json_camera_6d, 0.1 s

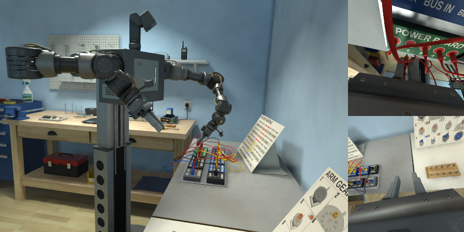R -50 39 865, 68 73 4, -10 16 -98, 32. L 166 175 1638, -59 77 24, -20 14 -97, 11. Base. Camera 513, 3 -99 -16
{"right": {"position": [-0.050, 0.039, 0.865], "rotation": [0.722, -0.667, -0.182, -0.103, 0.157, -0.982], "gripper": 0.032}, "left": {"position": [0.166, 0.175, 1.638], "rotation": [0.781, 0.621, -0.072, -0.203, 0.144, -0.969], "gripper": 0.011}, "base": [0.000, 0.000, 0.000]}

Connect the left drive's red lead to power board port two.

{"right": {"position": [-0.050, 0.039, 0.865], "rotation": [0.722, -0.667, -0.182, -0.103, 0.157, -0.982], "gripper": 0.032}, "left": {"position": [0.185, 0.179, 1.635], "rotation": [0.784, 0.617, -0.072, -0.203, 0.146, -0.968], "gripper": 0.000}, "base": [0.000, 0.000, 0.000]}
